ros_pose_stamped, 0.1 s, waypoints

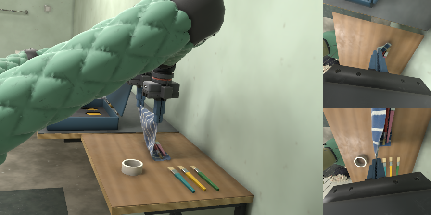R 712 185 153, 0 0 -100, 100 9 0, 2. L 732 395 147, 0 0 -100, 100 -9 0, 2. Camera 215 -846 476, 43 87 -24, 90 -41 11
right_pose: {position: {x: 0.7121, y: 0.1848, z: 0.1525}, orientation: {x: 0.675, y: 0.738, z: 0.001, w: 0.001}}
right_gripper: {position: 0.0017}
left_pose: {position: {x: 0.7322, y: 0.3952, z: 0.1472}, orientation: {x: -0.739, y: -0.674, z: -0.002, w: 0.000}}
left_gripper: {position: 0.0022}

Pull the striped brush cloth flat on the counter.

right_pose: {position: {x: 0.6938, y: 0.1853, z: 0.1449}, orientation: {x: 0.674, y: 0.739, z: 0.001, w: 0.000}}
right_gripper: {position: 0.0033}
left_pose: {position: {x: 0.7151, y: 0.3967, z: 0.1396}, orientation: {x: -0.738, y: -0.674, z: 0.000, w: 0.001}}
left_gripper: {position: 0.0035}
